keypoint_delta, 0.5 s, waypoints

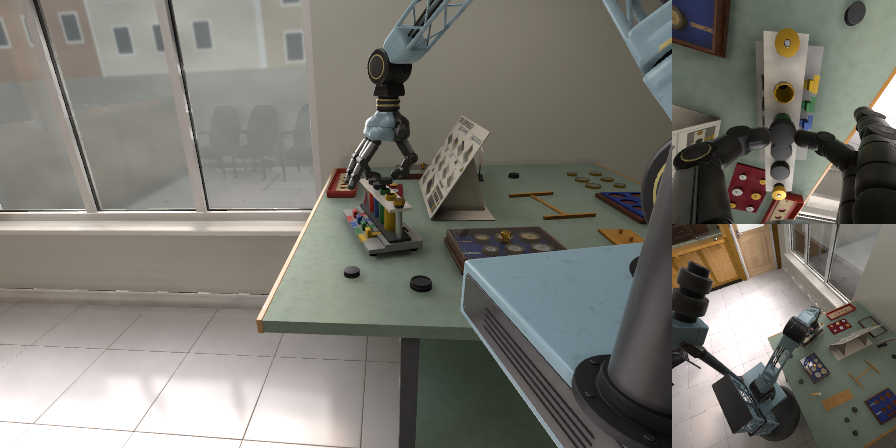R 120 273 986, -4 100 -1, -98 -4 -19, 27, tips 0 -28 158, 30 99 175, 0 23 160, -30 94 177. Base. Camera 441, -2 38 93, 100 5 0

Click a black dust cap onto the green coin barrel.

R498511500487499498516501504t500507498i500500500m500490496r500500500 B500500500
